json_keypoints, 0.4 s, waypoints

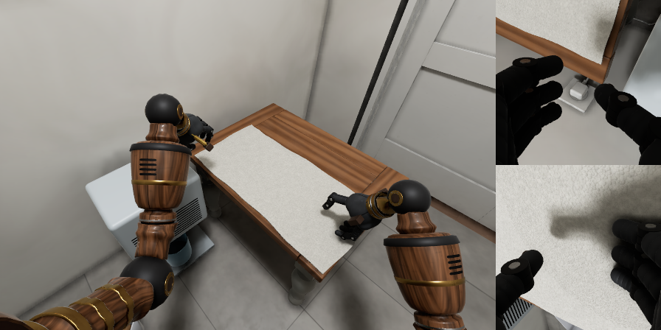R 534 -230 487, 34 34 -88, -61 -62 -48, 58, tips 0 -40 145, 23 36 147, 0 36 147, -23 36 147. L 708 189 610, 57 -7 -82, -62 62 -48, 26, tips 0 23 145, 23 -21 146, 0 -21 146, -23 -21 146. Head 3 46. Camera 131 4 1104, 70 3 -72, 5 -100 0
{"right": {"points": [493.2, -271.2, 591.8, 558.0, -206.2, 505.4, 510.4, -254.6, 468.0], "thumb": [0.0, -39.6, 145.0], "index": [23.0, 35.7, 146.7], "middle": [0.0, 35.7, 146.6], "ring": [-23.0, 35.6, 146.5]}, "left": {"points": [639.7, 197.5, 708.6, 693.6, 203.3, 599.0, 722.2, 174.7, 621.3], "thumb": [0.0, 22.8, 145.0], "index": [23.0, -21.3, 146.2], "middle": [0.0, -21.0, 146.4], "ring": [-23.0, -21.2, 146.2]}, "head": [0.050, 0.798]}

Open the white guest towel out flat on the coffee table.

{"right": {"points": [476.5, -288.3, 593.2, 545.2, -218.7, 510.3, 489.7, -274.5, 466.4], "thumb": [0.0, -46.6, 145.1], "index": [23.0, 48.1, 146.1], "middle": [0.0, 48.0, 146.0], "ring": [-23.0, 48.4, 146.4]}, "left": {"points": [639.8, 197.5, 708.6, 693.5, 203.4, 598.9, 722.3, 174.6, 621.4], "thumb": [0.0, 23.5, 144.9], "index": [23.0, -21.2, 146.2], "middle": [0.0, -21.6, 146.6], "ring": [-23.0, -21.1, 146.3]}}
